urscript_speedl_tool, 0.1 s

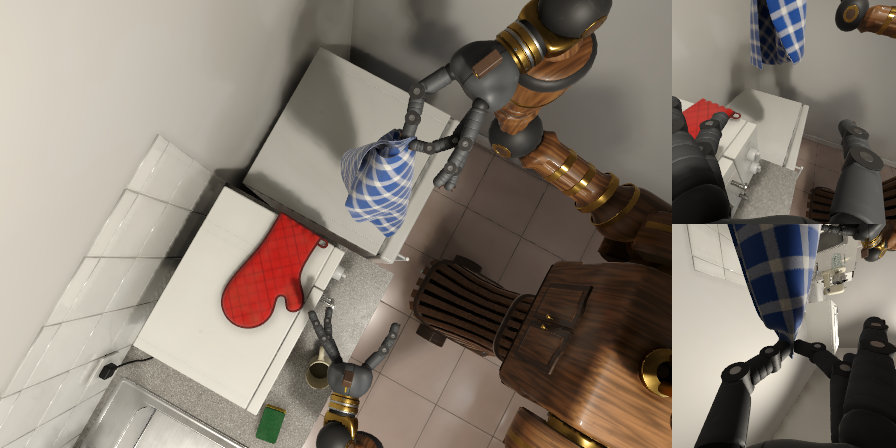R 103 550 172, -76 37 -53, 56 -3 -82, 0, tips 0 -1 143, 23 89 140, 0 17 145, -23 78 145. L 54 889 -133, 22 26 94, 97 -5 -22, 126, tips 0 73 145, 23 -103 129, 0 -71 147, -23 -102 129. Camera 1385, 0 100 8, 100 0 0

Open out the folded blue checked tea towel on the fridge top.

speedl(in_tool([0.000, 0.000, 0.000, 0.00, 0.00, 0.00]), a=5) # right
rq_move(255) # right
set_thumb([0.000, 0.000, 0.000]) # right
set_index([0.000, 0.000, 0.000]) # right
set_middle([0.000, 0.000, 0.000]) # right
set_ring([0.000, 0.000, 0.000]) # right
speedl(in_tool([0.014, -0.068, 0.092, 0.06, 0.07, 0.08]), a=5) # left
rq_move(41) # left
set_thumb([0.000, -0.015, -0.002]) # left
set_index([0.000, 0.000, 0.000]) # left
set_middle([0.000, 0.024, -0.002]) # left
set_ring([0.000, 0.000, 0.000]) # left
